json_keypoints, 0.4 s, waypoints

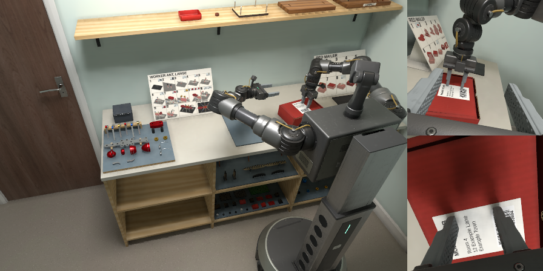R 625 -247 897, 3 0 -100, -100 -8 -3, 46. L 590 40 1089, -1 -100 -5, -100 1 1, 80. Base. Camera -688 886 2037, 71 -23 -66, -31 -95 0
{"right": {"points": [621.5, -247.5, 1016.6, 657.5, -244.7, 897.5, 592.2, -250.2, 895.7]}, "left": {"points": [591.5, 159.7, 1095.1, 540.2, 40.5, 1088.9, 640.0, 39.3, 1088.4]}, "base": [0.0, 0.0, 0.000]}

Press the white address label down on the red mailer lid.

{"right": {"points": [621.7, -248.9, 1012.2, 648.7, -246.6, 892.8, 600.9, -250.5, 891.6]}, "left": {"points": [591.5, 159.5, 1094.9, 540.2, 40.3, 1088.7, 640.0, 39.2, 1088.1]}, "base": [0.2, 0.0, -0.001]}
